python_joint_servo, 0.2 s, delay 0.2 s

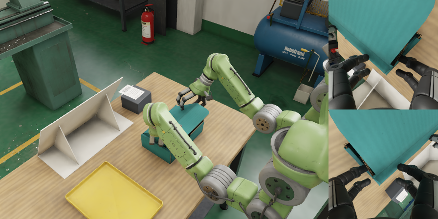R joints 5 4 53 67 79 -136 -3, 597 -129 131, 29 42 -86, 40 77 50, 61, tips 18 -38 139, 18 38 139, -18 38 139, -18 -38 138. L joints -3 2 59 62 70 -129 -3, 598 68 132, 28 -41 -87, -39 78 -50, 60, tips 19 38 139, 18 -38 139, -18 -38 138, -18 38 138. Torso joints 663. Base. Camera 67 713 1018, 46 -58 -67, -78 -62 0
right.servo_j([0.081, 0.075, 0.933, 1.178, 1.371, -2.377, -0.047])
right.gripper.move(0.061)
right.move_thumb(0.018, -0.038, 0.139)
right.move_index(0.018, 0.038, 0.139)
right.move_middle(-0.018, 0.038, 0.139)
right.move_ring(-0.018, -0.038, 0.138)
left.servo_j([-0.057, 0.037, 1.037, 1.081, 1.227, -2.252, -0.053])
left.gripper.move(0.060)
left.move_thumb(0.019, 0.038, 0.139)
left.move_index(0.018, -0.038, 0.139)
left.move_middle(-0.018, -0.038, 0.138)
left.move_ring(-0.018, 0.038, 0.138)
torso.move(0.663)
base.move(0.000, 0.000, 0.000)

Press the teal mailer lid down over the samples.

right.servo_j([0.080, 0.031, 0.949, 1.209, 1.372, -2.384, -0.041])
right.gripper.move(0.046)
right.move_thumb(0.018, -0.036, 0.138)
right.move_index(0.018, 0.035, 0.139)
right.move_ring(-0.018, -0.038, 0.139)
left.servo_j([-0.045, 0.006, 1.067, 1.102, 1.264, -2.291, -0.086])
left.gripper.move(0.058)
left.move_thumb(0.019, 0.037, 0.139)
left.move_index(0.018, -0.038, 0.138)
left.move_ring(-0.018, 0.038, 0.139)
